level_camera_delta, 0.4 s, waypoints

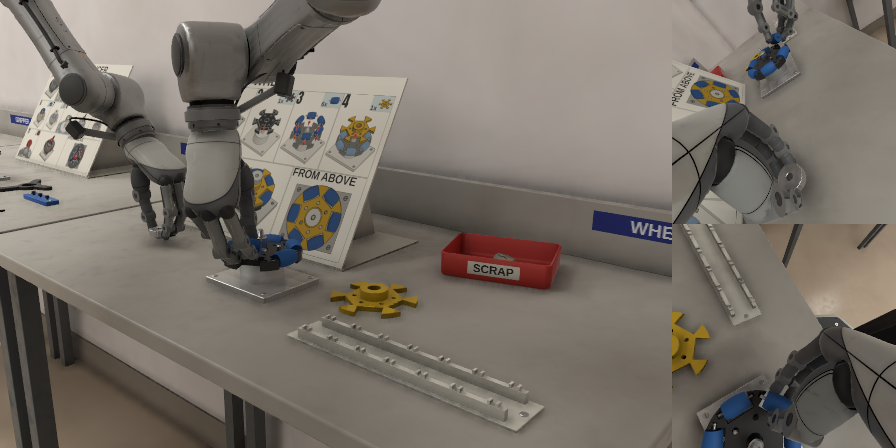R -114 241 793, 20 86 46, -19 49 -85, 14, tips 16 35 134, 27 66 135, 7 65 135, -11 47 60. L -288 289 1033, 0 100 0, -83 0 56, 21, tips 15 -31 134, 26 -70 135, 7 -66 134, -11 -46 60. Camera 1114, 0 26 96, 100 0 0

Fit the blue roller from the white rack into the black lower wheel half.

R499513501497505488486t502525490i497487495m499488494r500499500 L499500501500500500485t496473490i497520492m500505498r500500500
